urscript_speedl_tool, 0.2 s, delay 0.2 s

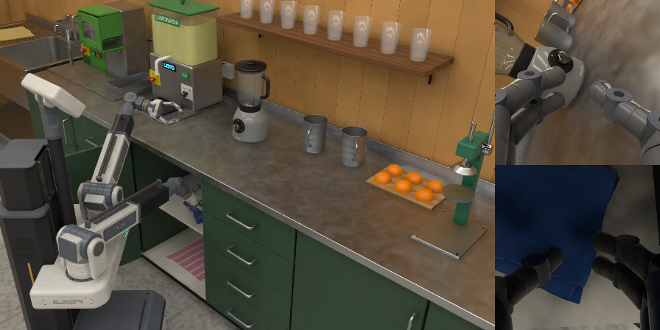R -210 1515 2246, 46 82 34, 74 -14 -66, 23, tips 0 -21 146, 12 20 147, -12 20 147. L -314 1041 2330, 94 18 -28, -29 84 -45, 20, tips 0 19 146, 12 -18 146, -12 -18 146. Camera 2073, 0 49 87, 100 -1 0

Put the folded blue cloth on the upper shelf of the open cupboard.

speedl(in_tool([-0.028, 0.008, 0.007, -0.01, 0.06, 0.54]), a=5) # right
rq_move(207) # right
set_thumb([0.000, 0.000, 0.000]) # right
set_index([0.000, 0.000, 0.000]) # right
set_middle([0.000, 0.000, 0.000]) # right
speedl(in_tool([0.000, 0.000, 0.000, 0.00, 0.00, 0.00]), a=5) # left
rq_move(215) # left
set_thumb([0.000, 0.000, 0.000]) # left
set_index([0.000, 0.000, 0.000]) # left
set_middle([0.000, 0.000, 0.000]) # left
